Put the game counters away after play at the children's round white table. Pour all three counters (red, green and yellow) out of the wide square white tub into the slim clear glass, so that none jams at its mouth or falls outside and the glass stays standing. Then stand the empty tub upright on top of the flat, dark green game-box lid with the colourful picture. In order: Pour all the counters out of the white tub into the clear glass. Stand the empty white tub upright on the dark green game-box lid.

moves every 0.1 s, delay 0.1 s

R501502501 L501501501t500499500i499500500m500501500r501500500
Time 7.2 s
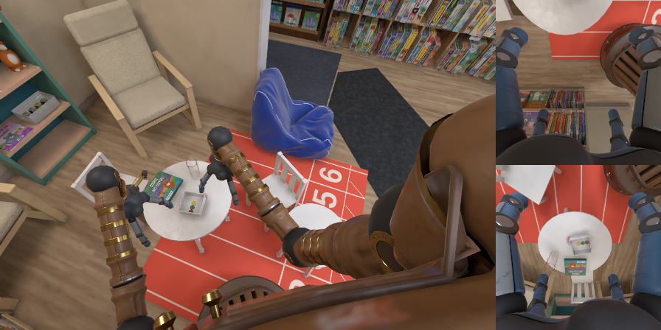C557 R478721372500600500408500460195t500390679i609500679m500609679r391500679e541675294 L400715330500600500592500540196t500610679i610500679m500390679r390500679e436676240

R500495504501500501500 L502501506501501500500t500494500i494500500m500506500r506500500
R498484506504500502500 L504500511502503500500t500488500i488500500m500512500r512500500
R496471507506500504500 L506498516503504501500t500489500i488500500m500512500r512500500
R495461508508499506500 L507497520504505501500t500492500i496500500m500504500r504500500
R496455510510499506500 L508496524505507501500t500496500i496500500m500504500r504500500
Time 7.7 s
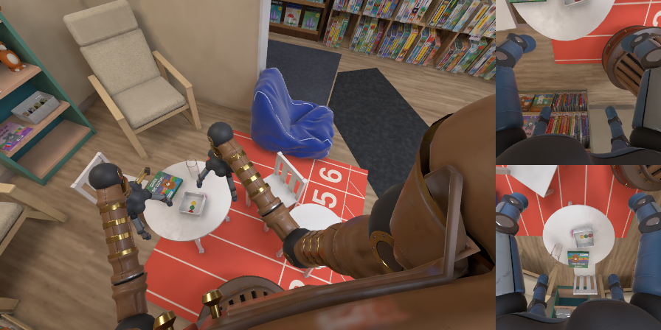C557 R476710374495600507408499460195t500390679i609500679m500609679r391500679e541675293 L402714335499600504594499535175t500597679i597500679m500403679r403500679e435676241

R496452511510500506500 L510496529507508502500t500503501i494500501m500506501r506500501
R494450511510499507500 L511496531507509502500t500493502i478500502m500522502r522500502
R494449512510499507500 L512495532507509502500t500499499i499500499m500501499r501500499
R494448512510499506500 L512494533507509502500t500493500i493500500m500507500r507500500
R495448511511499506500 L512494532506509502500t500502498i510500498m500490498r490500498
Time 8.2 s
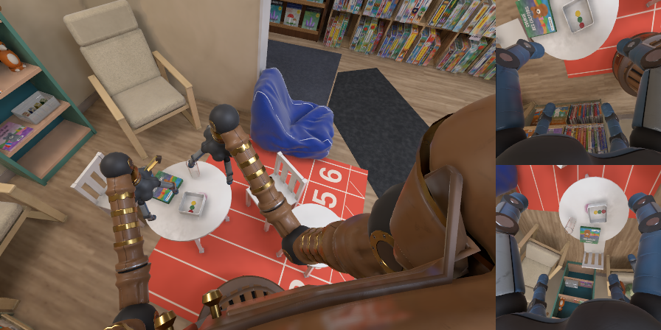C557 R473681381483595527409496458195t500390679i609500679m500609679r391500679e540675295 L407711352498599516598499520159t500592680i586500680m500414680r414500680e434675247

R496449510511499507500 L511494533504509502500t500502499i507500499m500493499r493500499
R496449511510500507500 L512495533501509502500
R494449513510500507500 L512495533500509502500
R493450513511499507500 L512496533501508501500
R493451513511499507500 L511496531501508501500
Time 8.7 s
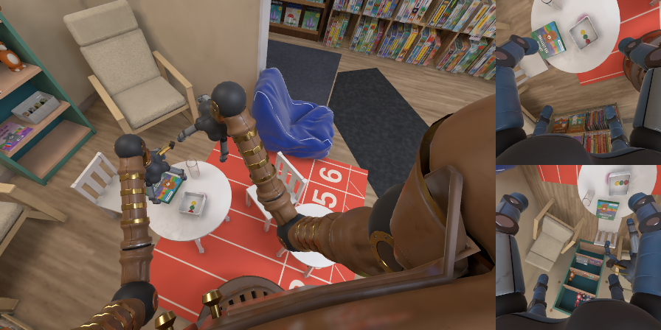C557 R469651386471584546410493456195t500390679i609500679m500609679r391500679e537672304 L413707369497598520600503502167t500594679i593500679m500407679r407500679e432672259

R493451513511499507500 L510496528500507502500
R494453512510499506500 L509497525500506501500
R495458511509499506500 L508498522500506501500
R496464510508500506500 L507498519501505501500
R497471509507500505500 L506499516501504501500
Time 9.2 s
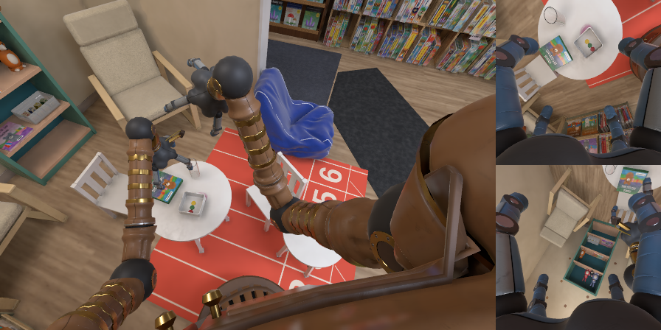C557 R465622393460569561412491453195t500390679i609500679m500609679r391500679e531666317 L419704384497598520599505489168t500594679i593500679m500407679r407500679e430666272

R498477507506499504500 L505500513500503501500
R498482506505499503500 L504500511500503500500
R499490505 L503500508
R500498503
hold
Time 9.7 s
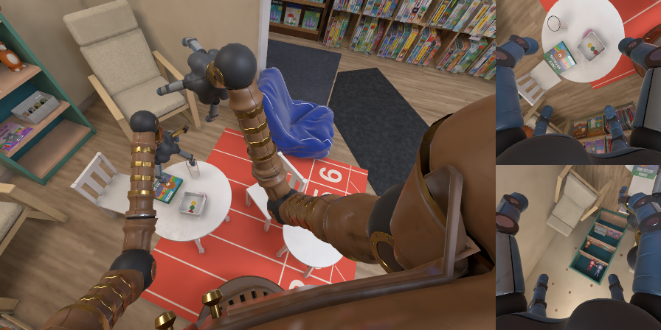C557 R464613395457563565413491452195t500390679i609500679m500609679r391500679e530664320 L420703388497598521599506485168t500594679i593500679m500407679r407500679e430664276

hold
hold
hold
R501503503 L500503502
R501504504 L501504503
L501503503
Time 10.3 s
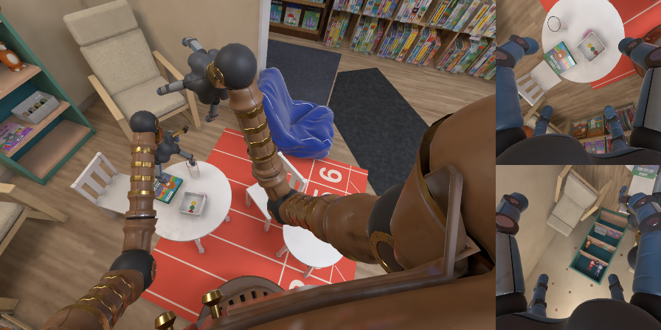C557 R464613395457562565413491452195t500390679i609500679m500609679r391500679e530664320 L420703388498598521599506485168t500594679i593500679m500407679r407500679e430664276

R501502503
hold
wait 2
R501504502 L501504502
R501507502e495503501 L501507502e498507496
R501510502e494507502 L500510502e498511496
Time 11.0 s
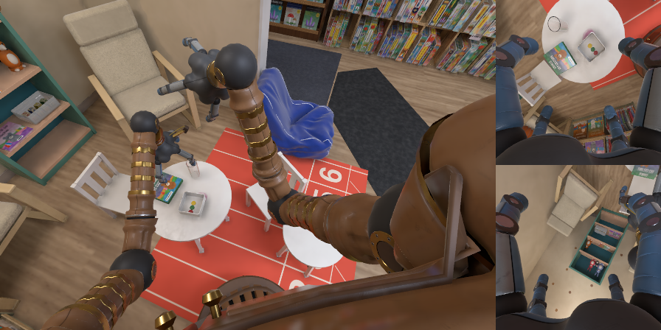C557 R464614395457562565413491452195t500390679i609500679m500609679r391500679e530665320 L421704388498598521599506485168t500594679i593500679m500407679r407500679e430664276

R500513502e494510503 L500512502e498514496
R500515502e495512503 L500515502e498517496
R501519502e495515502 L501519502e499520495
R501522502e496518501 L501522501e499522495
R501524502e497519500 L500524501e499523495
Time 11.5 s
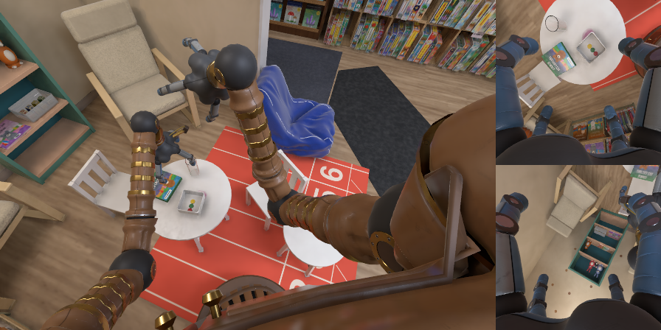C557 R464614395457562565413491452195t500390679i609500679m500609679r391500679e530664320 L420704388498598521599506485168t500594679i593500679m500407679r407500679e430664276

R501527502e497521497 L500527502e499523494
R500526502e497520498 L501525502e499523495
R500522502e495518502 L501522501e499522495
R501520502e495517504 L500520501e499522496
R501520502e495517503 L500521501e499522496
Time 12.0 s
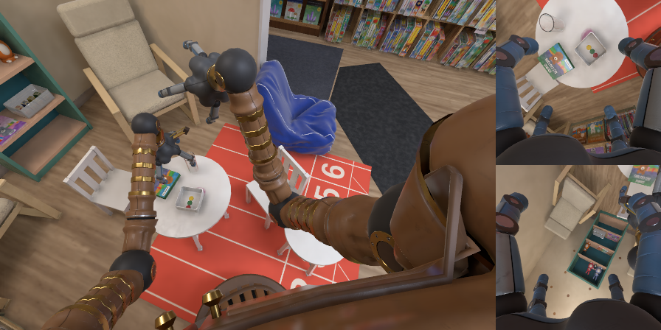C557 R464615395457562565413491452195t500390679i609500679m500609679r391500679e531665318 L420706388498598521599506485168t500594679i593500679m500407679r407500679e430664275

R501521502e495517502 L501521502e499522496
R500522502e496518502 L501522502e499522496
R500521502e495518503 L500521501e499522496
R501522502e495518502 L500521501e499522496
R501521501e495518502 L501521502e499522496
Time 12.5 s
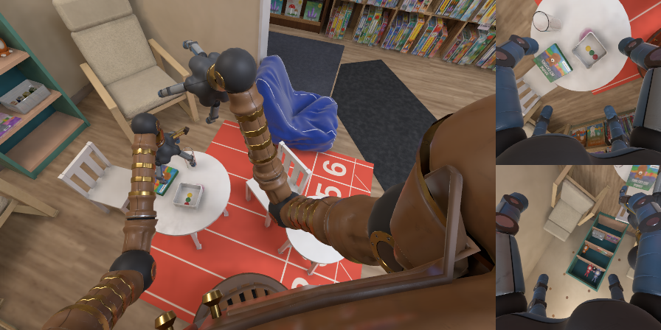C557 R464615395457562565413491452195t500390679i609500679m500609679r391500679e531665318 L420706388498598521599506485168t500594679i593500679m500407679r407500679e430664275

R501520502e495517503 L501521502e499522496
R501522502e496518502 L501522501e499522496
R500523502e496518502 L500522501e499522496
R500521502e496518503 L500521501e499522496
R501520502e495517503 L500520502e499521496
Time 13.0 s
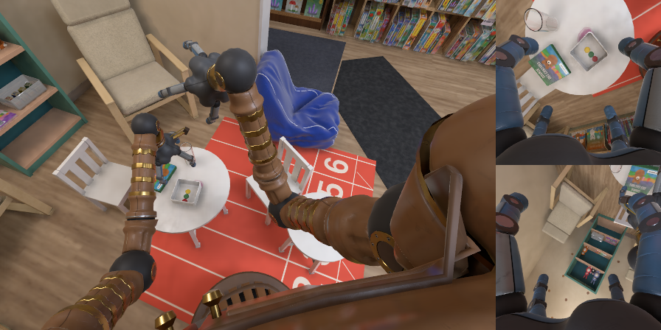C557 R464615395457562565413491452195t500390679i609500679m500609679r391500679e531666318 L420706388498598521599506485168t500594679i593500679m500407679r407500679e430665275

R501521501e495517502 L501521502e499521496
R500521501e496517502 L501521501e499521496
R500521502e496517502 L501521501e499521496
R501521502e496517502 L500521501e499521496
R501521502e496517502 L500521501e499521496
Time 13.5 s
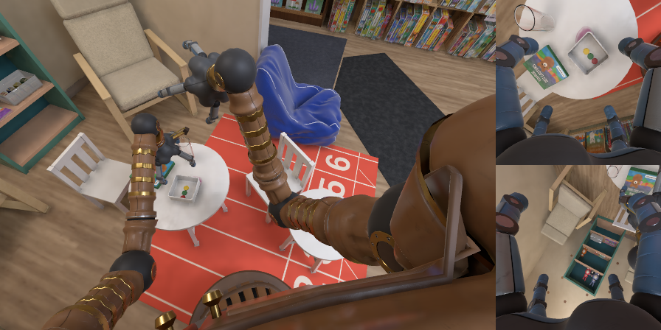C557 R464615395457562565413491452195t500390679i609500679m500609679r391500679e531665318 L420706388498598521599506485168t500594679i593500679m500407679r407500679e430664275

R501519502e495516504 L500519501e499521497
R500521502e495517503 L501520502e499521497
R500522501e496518502 L501521502e499521497
R500521501e496517503 L500521501e499521497
R501519502e495517504 L500520501e499521497
